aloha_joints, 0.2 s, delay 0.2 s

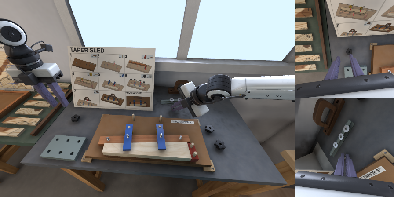R joints 105 43 -118 110 -109 43 -47, 543 -119 24, 45 30 -84, -70 -46 -55, 6. L joints 121 61 -117 93 104 -90 32, 469 379 113, 0 0 -100, 5 -100 0, 35. Torso joints 325. Base. Camera 153 3 440, 74 3 -67, 3 -100 0
[2.114, 1.070, -2.042, 1.628, 1.819, -1.571, 0.551, 0.28, 1.829, 0.758, -2.052, 1.923, -1.898, 0.751, -0.821, 0.05, 0.325, 0.000, 0.000, 0.000]

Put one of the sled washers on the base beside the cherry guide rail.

[2.115, 1.071, -2.043, 1.628, 1.819, -1.571, 0.552, 0.28, 1.839, 0.770, -2.049, 1.936, -1.890, 0.760, -0.827, 0.10, 0.325, 0.000, 0.000, 0.000]
